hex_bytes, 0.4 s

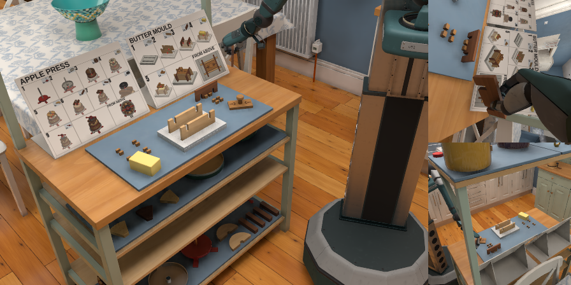R 41 807 1758, -1 82 58, -100 1 -3, 5, tips 15 36 125, 21 56 126, 4 55 125. Base. Camera 961, -3 59 81, 100 4 0

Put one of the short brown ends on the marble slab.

7FC7FE806800800800FFF80080080080080080080080080039B7AF9F2
